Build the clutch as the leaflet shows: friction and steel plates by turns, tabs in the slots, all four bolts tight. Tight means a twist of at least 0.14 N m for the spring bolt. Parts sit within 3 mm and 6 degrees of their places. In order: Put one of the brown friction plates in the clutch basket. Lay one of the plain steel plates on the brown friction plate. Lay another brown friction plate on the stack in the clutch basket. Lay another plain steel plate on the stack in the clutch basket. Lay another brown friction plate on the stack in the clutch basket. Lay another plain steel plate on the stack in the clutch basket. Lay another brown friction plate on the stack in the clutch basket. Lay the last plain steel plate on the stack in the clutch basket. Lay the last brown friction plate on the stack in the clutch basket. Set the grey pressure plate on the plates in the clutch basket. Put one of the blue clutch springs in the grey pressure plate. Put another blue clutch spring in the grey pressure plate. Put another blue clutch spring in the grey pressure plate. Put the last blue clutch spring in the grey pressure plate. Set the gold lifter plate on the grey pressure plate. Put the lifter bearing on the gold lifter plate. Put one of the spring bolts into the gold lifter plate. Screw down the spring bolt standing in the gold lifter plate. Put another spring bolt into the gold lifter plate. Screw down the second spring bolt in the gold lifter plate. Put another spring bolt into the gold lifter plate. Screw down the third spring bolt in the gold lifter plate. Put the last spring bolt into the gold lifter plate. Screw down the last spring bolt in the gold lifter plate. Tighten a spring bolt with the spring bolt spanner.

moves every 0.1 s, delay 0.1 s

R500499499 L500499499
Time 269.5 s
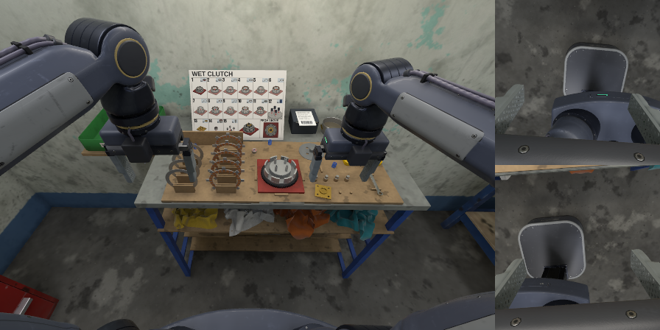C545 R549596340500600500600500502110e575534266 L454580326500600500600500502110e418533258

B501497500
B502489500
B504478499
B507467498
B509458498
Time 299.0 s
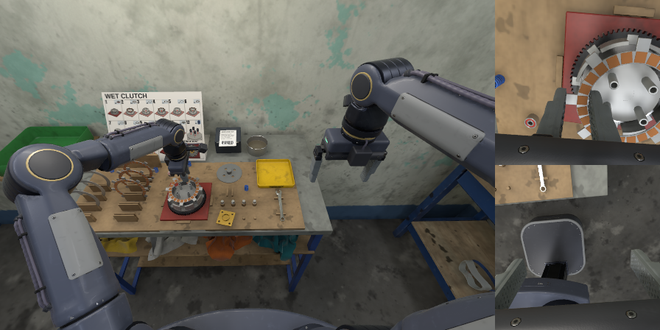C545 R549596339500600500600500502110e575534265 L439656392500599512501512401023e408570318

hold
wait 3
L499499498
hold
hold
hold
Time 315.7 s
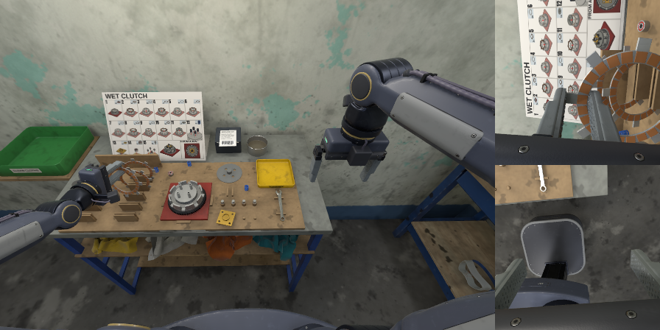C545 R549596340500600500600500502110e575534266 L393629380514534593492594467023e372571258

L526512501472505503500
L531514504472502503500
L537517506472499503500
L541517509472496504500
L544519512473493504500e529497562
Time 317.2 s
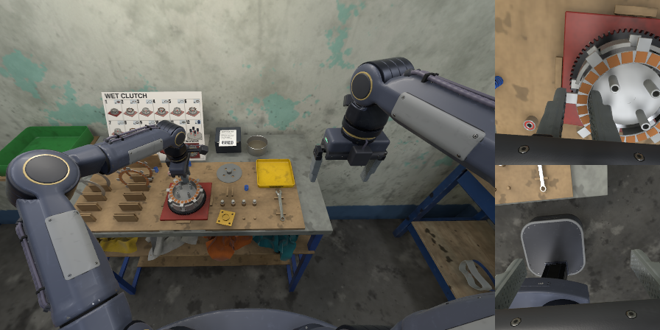C545 R549596339500600500600500502110e575534265 L439657392499599513501513401023e405573318

hold
L500503500500499500500
L500506499
L500508499
L499507499500499501514
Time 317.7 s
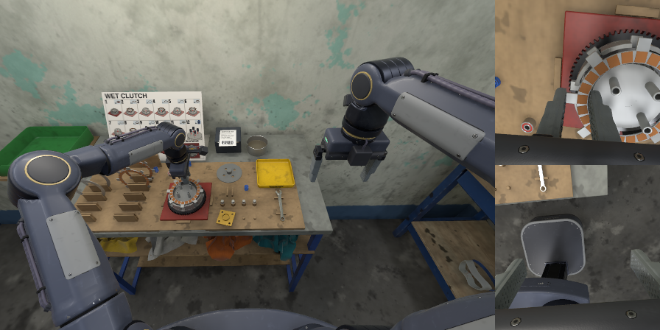C545 R549596340500600500600500502110e575534265 L439658392500599512502512401023e405574319

L499504499499499501507
L500501499
hold
hold
hold
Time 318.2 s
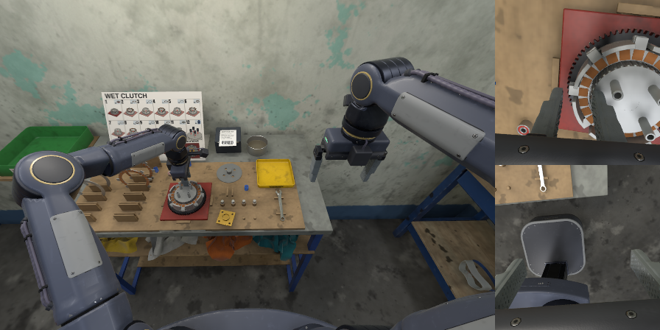C545 R549596340500600500600500502110e575534265 L438661392499599511503511401030e405575320

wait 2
L500483499501500500500
L496468498503501499500
L482466495510503498500e481479472
L466476491518504498500e468477456
L455488488525506497500
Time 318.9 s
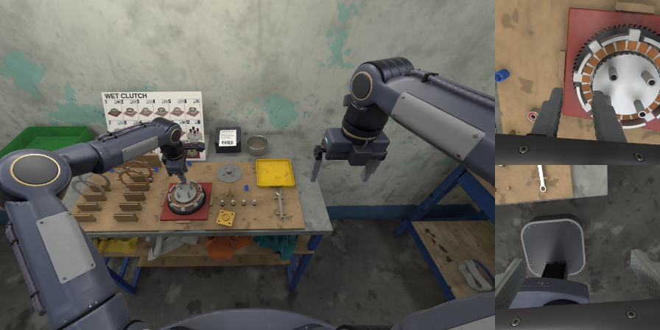C545 R549596339500600500600500502110e575534265 L435651391501598518501518402030e402569313

L451496486528507497500
L449500485530508497500
L449499485530507496503
L447498486530506496500
L445497486530504497500
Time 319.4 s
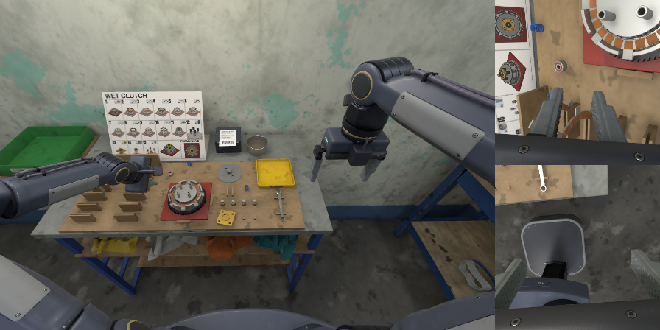C545 R549596340500600500600500502110e575534266 L411648385510578561493562422030e386561285

L440498486531501498496e469527459
L435497486531498498500e470535462
L434496487530496498500e472541467
L433495489529494498506e475546472
L435496490526491498500e479547478
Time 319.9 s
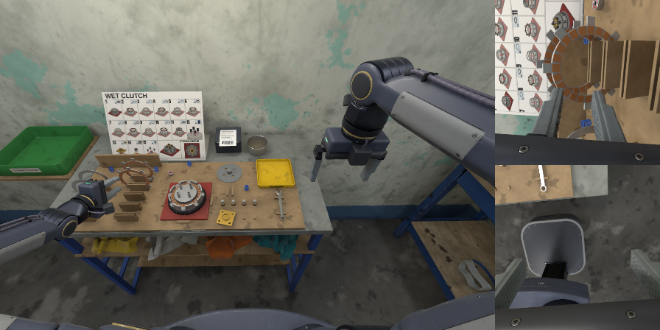C545 R549596340500600500600500502110e575534266 L383647378513541590494591460030e371575264

L439497491523490498500e483547483
L455497494517492498500
L470498495511494499500
L486498498505496499500
hold
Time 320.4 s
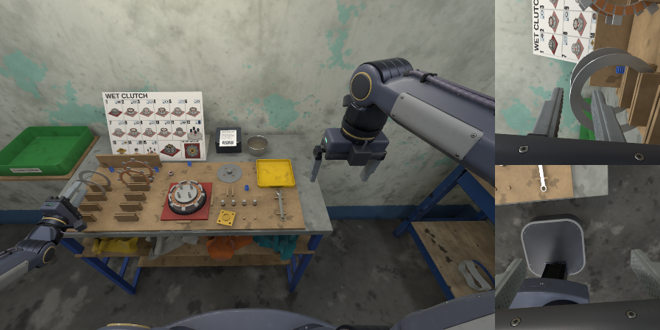C545 R549596340500600500600500502110e575534266 L353646374500502600500600498029e364594256

hold
hold
hold
hold
L501498507
L501498515
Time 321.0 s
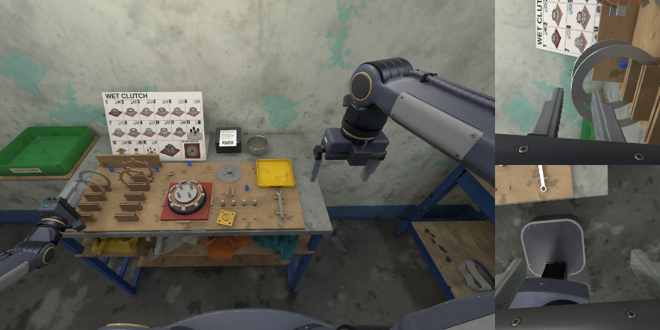C545 R549596340500600500600500502110e575534266 L352646374498500600501600500029e363595256

L501498517
L501499512
hold
hold
L501498499
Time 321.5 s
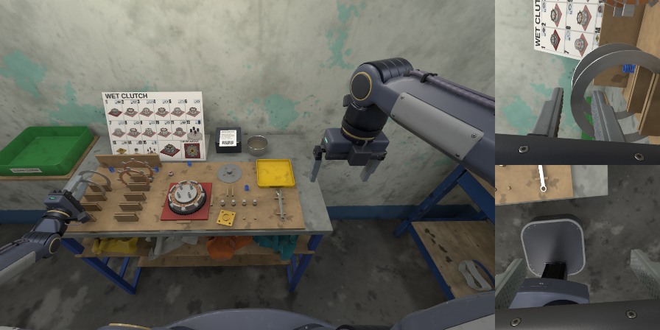C545 R549596340500600500600500502110e575534266 L352646381498500600501600500029e363597261

L501498500501500501478
hold
L501499499500500500500
hold
hold
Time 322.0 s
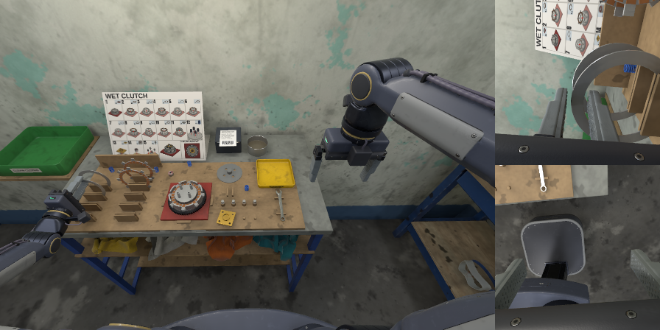C545 R549596340500600500600500502110e575534266 L352646381498500600500600500015e363597261

hold
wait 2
L501483499
L502467499
L510459501496501501500e509465495
L521467505491501500500
